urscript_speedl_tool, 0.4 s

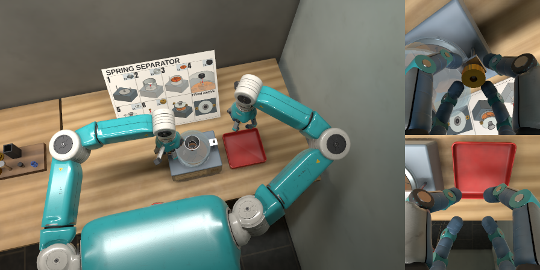R 128 1027 500, 0 100 0, 84 0 -54, 37, tips 0 -25 123, 25 0 123, 0 25 123, -25 0 123. L -122 1079 420, 0 100 0, -89 0 -45, 34, tips 0 24 123, 24 0 123, 0 -23 122, -24 0 123. Base. Camera 1246, -1 92 40, 100 1 0

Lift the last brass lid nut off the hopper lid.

speedl(in_tool([0.000, 0.000, 0.000, 0.00, 0.00, 0.00]), a=5) # right
rq_move(181) # right
set_thumb([0.000, 0.000, 0.000]) # right
set_index([0.000, 0.000, 0.000]) # right
set_middle([0.000, 0.000, 0.000]) # right
set_ring([0.000, 0.000, 0.000]) # right
speedl(in_tool([0.000, 0.001, -0.001, 0.00, 0.00, 0.02]), a=5) # left
rq_move(214) # left
set_thumb([0.000, -0.021, 0.000]) # left
set_index([-0.022, 0.000, 0.000]) # left
set_middle([0.000, 0.019, 0.000]) # left
set_ring([0.011, 0.000, 0.000]) # left
set_base([0.000, 0.000, 0.000])
